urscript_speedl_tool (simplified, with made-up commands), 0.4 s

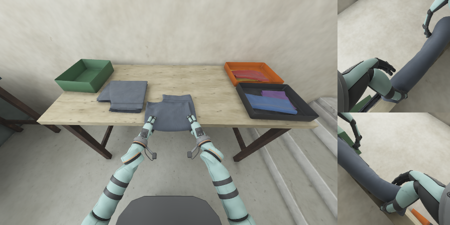R 110 505 342, -22 62 76, -17 -79 59, 55, tips 13 5 105, 18 73 105, 3 73 105. L -81 508 337, 21 62 76, -17 79 -59, 57, tips 13 -5 104, 17 -74 106, 3 -73 105. Base. Head 0 40. Camera 1316, 0 77 64, 100 0 0

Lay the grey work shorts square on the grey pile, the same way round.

right: speedl(in_tool([0.007, 0.000, -0.016, -0.02, 0.01, -0.02]), a=5)
right: rq_move(123)
right: set_thumb([0.000, 0.013, 0.000])
right: set_index([0.000, -0.018, 0.000])
right: set_middle([0.000, -0.018, 0.000])
left: speedl(in_tool([0.005, 0.000, -0.017, 0.00, 0.03, 0.00]), a=5)
left: rq_move(117)
left: set_thumb([0.000, -0.015, 0.000])
left: set_index([0.000, 0.009, 0.000])
left: set_middle([0.000, 0.018, 0.000])
set_base([0.000, 0.000, 0.000])
set_head([0.00, 0.00])
